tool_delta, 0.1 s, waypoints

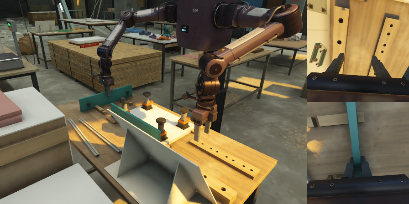R -300 553 1323, 0 100 0, -67 0 74, 14. L 200 472 725, 0 100 0, 68 0 73, 68. Base. Camera 625, 0 42 91, 100 -1 0

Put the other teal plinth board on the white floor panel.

R500500477500500500487 L500500500500501502500 B500499500
